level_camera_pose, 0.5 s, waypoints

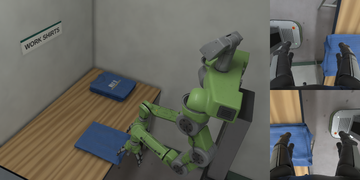R 139 1309 1272, -10 99 5, 91 12 -39, 126, tips 19 -74 147, 18 74 147, -18 74 146, -18 -74 147. L 83 1309 1069, -11 99 5, -91 -12 40, 126, tips 18 74 147, 18 -74 147, -18 -74 147, -18 75 147. Base. Camera 2195, 5 59 80, 100 -9 0
R535827568490599505591512461126t500500500i500500500m500500500r500500500 L521827517489599505409488540126t500500500i500500500m500500500r500500500 B500500500

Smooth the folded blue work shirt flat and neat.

R526837571468594513586534463126i500499500 L508837523469594514414466538126
